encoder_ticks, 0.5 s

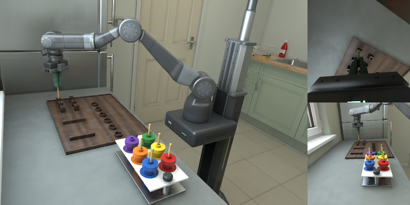R joints 26 64 31 0 85 30, 677 -381 114, 0 0 -100, -83 -55 0, 6. Torso joints 455. Base. Camera 836 800 523, -49 -78 -39, -86 50 9
2349,2776,2399,2046,3016,2391,6,455,0,0,2048

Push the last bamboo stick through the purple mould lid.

2345,2745,2362,2047,3084,2392,0,455,0,0,2048
